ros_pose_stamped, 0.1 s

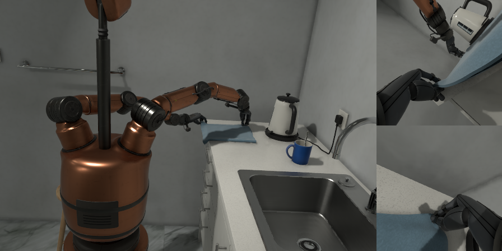R 513 -701 924, 0 0 -100, 79 -61 0, 0, tips 11 36 103, 17 36 103, 2 44 107, -10 38 102. L 505 -464 909, 37 -60 -71, -37 60 -71, 0, tips 15 -50 100, 18 -58 105, 4 -32 102, -11 -42 102. Camera -1311 -255 1590, 93 -6 -35, -4 -100 7
right_pose: {position: {x: 0.5125, y: -0.7008, z: 0.9238}, orientation: {x: 0.897, y: 0.442, z: 0.000, w: 0.001}}
right_gripper: {position: 0.0000}
right_thumb: {thumb_x: 0.0108, thumb_y: 0.0363, thumb_z: 0.1032}
right_index: {index_x: 0.0173, index_y: 0.0355, index_z: 0.1031}
right_middle: {middle_x: 0.0021, middle_y: 0.0438, middle_z: 0.1066}
right_ring: {ring_x: -0.0104, ring_y: 0.0377, ring_z: 0.1024}
left_pose: {position: {x: 0.5055, y: -0.4639, z: 0.9088}, orientation: {x: -0.253, y: 0.889, z: -0.366, w: 0.106}}
left_gripper: {position: 0.0000}
left_thumb: {thumb_x: 0.0152, thumb_y: -0.0495, thumb_z: 0.0997}
left_index: {index_x: 0.0181, index_y: -0.0582, index_z: 0.1053}
left_middle: {middle_x: 0.0041, middle_y: -0.0325, middle_z: 0.1021}
left_ring: {ring_x: -0.0110, ring_y: -0.0415, ring_z: 0.1025}

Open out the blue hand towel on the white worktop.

right_pose: {position: {x: 0.5097, y: -0.7009, z: 0.9332}, orientation: {x: 0.897, y: 0.442, z: 0.000, w: 0.001}}
right_thumb: {thumb_x: 0.0177, thumb_y: 0.0669, thumb_z: 0.0834}
right_index: {index_x: 0.0150, index_y: 0.0204, index_z: 0.0941}
right_middle: {middle_x: 0.0045, middle_y: 0.0295, middle_z: 0.0988}
right_ring: {ring_x: -0.0104, ring_y: 0.0384, ring_z: 0.1024}
left_pose: {position: {x: 0.5023, y: -0.4630, z: 0.9162}, orientation: {x: -0.253, y: 0.890, z: -0.364, w: 0.105}}
left_thumb: {thumb_x: 0.0171, thumb_y: -0.0695, thumb_z: 0.0847}
left_index: {index_x: 0.0169, index_y: -0.0356, index_z: 0.0975}
left_middle: {middle_x: 0.0043, middle_y: -0.0279, middle_z: 0.0994}
left_ring: {ring_x: -0.0110, ring_y: -0.0416, ring_z: 0.1025}
